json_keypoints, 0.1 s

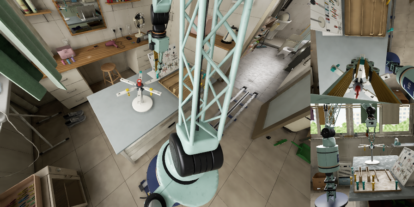R 582 -297 1161, 1 0 -100, -100 10 -1, 19. Base. Camera 38 163 1643, 48 -38 -79, -62 -78 0
{"arm": {"points": [581.0, -296.7, 1280.5, 601.1, -298.6, 1160.7, 562.8, -294.8, 1160.4]}, "base": [0.0, 0.0, 0.000]}

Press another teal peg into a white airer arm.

{"arm": {"points": [580.5, -295.8, 1276.9, 592.1, -297.6, 1157.0, 572.1, -295.7, 1156.7]}, "base": [0.0, 0.1, 0.000]}
